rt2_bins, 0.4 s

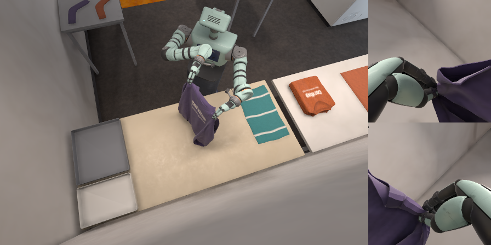R 548 31 566, 71 -7 -71, 70 -6 71, 0, tips 15 37 103, 19 48 106, 5 44 104. L 690 241 567, 65 -28 -70, -65 27 -71, 0, tips 14 -43 102, 19 -50 107, 7 -44 104. Base. Camera 1082 212 1430, -32 -12 -94, -41 91 3

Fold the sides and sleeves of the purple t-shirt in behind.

0 114 146 128 128 128 128 255 128 128 128 128 128 128 128 128 128 114 145 128 128 128 128 255 128 128 128 128 128 128 128 128 128 143 111 128
